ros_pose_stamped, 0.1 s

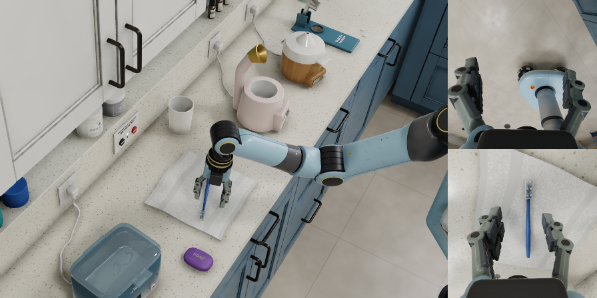R 566 -415 52, 8 -2 -100, 93 -37 8, 56. L 616 241 -24, 0 0 -100, 0 -100 0, 104. Camera 965 681 1430, -25 -65 -71, -96 27 9
right_pose: {position: {x: 0.5664, y: -0.4151, z: 0.0518}, orientation: {x: 0.827, y: 0.561, z: 0.027, w: 0.030}}
right_gripper: {position: 0.0556}
left_pose: {position: {x: 0.6157, y: 0.2408, z: -0.0238}, orientation: {x: -1.000, y: 0.000, z: 0.000, w: 0.001}}
left_gripper: {position: 0.1040}

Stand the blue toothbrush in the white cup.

right_pose: {position: {x: 0.5780, y: -0.4238, z: 0.0463}, orientation: {x: 0.828, y: 0.561, z: 0.000, w: 0.000}}
right_gripper: {position: 0.0340}
left_pose: {position: {x: 0.6156, y: 0.2409, z: -0.0239}, orientation: {x: -1.000, y: 0.000, z: 0.000, w: 0.000}}
